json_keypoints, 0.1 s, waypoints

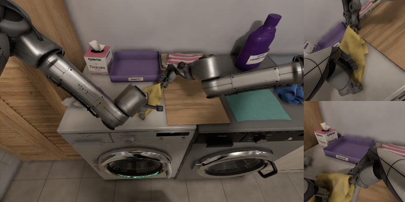R 635 -45 92, -9 58 -81, 99 15 0, 0, tips 17 42 135, 26 53 135, 6 53 136, -11 51 132. L 533 36 16, 0 0 -100, -100 5 0, 38, tips 14 -23 134, 25 -78 135, 6 -78 135, -11 -79 132. Base. Head 0 49. Camera 133 -1 551, 66 0 -75, 0 -100 0
{"right": {"points": [645.2, -113.9, 189.7, 624.7, -46.1, 92.4, 644.4, -43.1, 92.3], "thumb": [17.1, 42.1, 135.1], "index": [26.4, 52.9, 135.3], "middle": [6.4, 53.5, 136.4], "ring": [-11.3, 51.2, 131.7]}, "left": {"points": [533.2, 36.9, 136.2, 504.2, 38.0, 16.1, 562.6, 34.9, 16.2], "thumb": [14.1, -23.2, 134.2], "index": [24.7, -78.1, 135.4], "middle": [6.0, -77.6, 135.3], "ring": [-11.2, -79.1, 131.6]}, "base": [0.0, 0.0, 0.000], "head": [0.000, 0.851]}

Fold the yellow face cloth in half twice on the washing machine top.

{"right": {"points": [644.1, -114.0, 189.9, 625.1, -46.1, 92.3, 644.9, -43.3, 92.4], "thumb": [20.7, 74.7, 120.9], "index": [20.8, 37.2, 128.1], "middle": [5.9, 43.2, 131.0], "ring": [-11.3, 51.8, 131.8]}, "left": {"points": [533.4, 37.0, 131.9, 505.7, 38.2, 12.0, 560.2, 34.9, 11.8], "thumb": [14.1, -26.7, 133.7], "index": [24.7, -76.1, 135.4], "middle": [6.0, -76.6, 135.3], "ring": [-11.2, -74.6, 131.6]}, "base": [0.0, -0.1, 0.000], "head": [0.006, 0.858]}
